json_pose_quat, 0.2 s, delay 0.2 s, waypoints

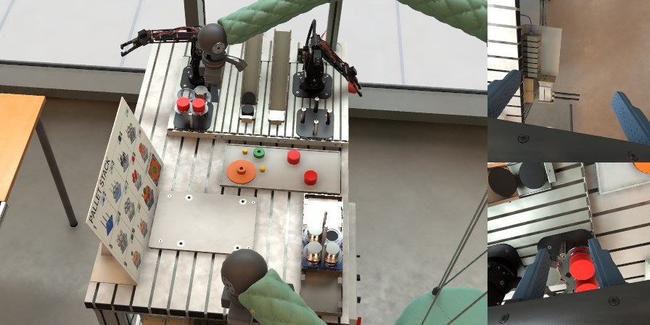R 951 -307 133, 0 0 -100, -11 99 0, 47. L 697 482 276, 0 0 -100, 0 100 0, 110. Base. Camera 566 1105 1601, 13 -61 -78, -98 -20 0
{"right": {"position": [0.951, -0.307, 0.133], "rotation": [0.002, 0.054, -0.999, -0.002], "gripper": 0.047}, "left": {"position": [0.697, 0.482, 0.276], "rotation": [0.001, 0.000, -1.000, 0.000], "gripper": 0.110}, "base": [0.000, 0.000, 0.000]}

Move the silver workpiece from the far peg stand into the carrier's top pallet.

{"right": {"position": [1.008, -0.347, 0.121], "rotation": [0.001, 0.051, -0.999, 0.001], "gripper": 0.048}, "left": {"position": [0.698, 0.482, 0.276], "rotation": [0.000, 0.000, -1.000, -0.001]}, "base": [0.000, 0.001, 0.000]}
